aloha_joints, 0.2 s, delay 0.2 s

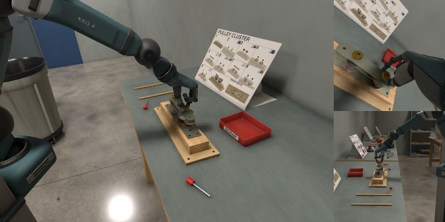R joints 64 19 106 18 0, 323 -507 132, 0 0 -100, 43 -90 0, 4, tips -2 34 124, 32 62 125, 7 44 71. Torso joints 580. Base. Camera -323 -593 505, 84 20 -51, 19 -98 -7
[1.119, 0.329, 1.853, 0.313, 0.002, 0.04, -0.002, 0.034, 0.124, 0.032, 0.062, 0.125, 0.007, 0.044, 0.071, 0.580, 0.000, 0.000, 0.000]

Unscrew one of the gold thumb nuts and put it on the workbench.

[1.119, 0.328, 1.853, 0.313, 0.002, 0.18, 0.017, 0.026, 0.124, 0.014, 0.069, 0.125, 0.007, 0.044, 0.070, 0.580, 0.000, 0.000, 0.000]
